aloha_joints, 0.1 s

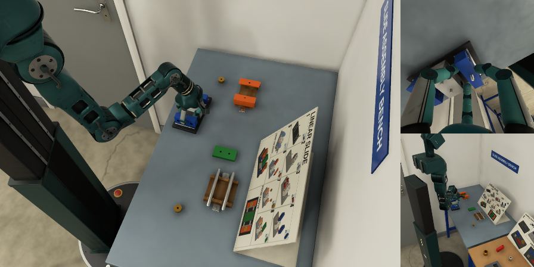R joints -39 4 100 -15 -77 -152, 366 205 54, -15 -3 -99, -97 -17 15, 41, tips 0 -26 154, 21 12 153, -31 18 155. Torso joints 844. Base. Camera 484 -565 1128, -5 54 -84, 100 0 -6
[-0.676, 0.075, 1.749, -0.265, -1.345, -2.649, 0.28, 0.000, -0.026, 0.154, 0.021, 0.012, 0.153, -0.031, 0.018, 0.155, 0.844, 0.000, 0.000, 0.000]

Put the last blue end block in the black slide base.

[-0.660, 0.071, 1.757, -0.231, -1.333, -2.674, 0.17, 0.000, -0.020, 0.151, 0.011, 0.006, 0.148, -0.031, 0.018, 0.155, 0.844, 0.000, 0.000, 0.000]
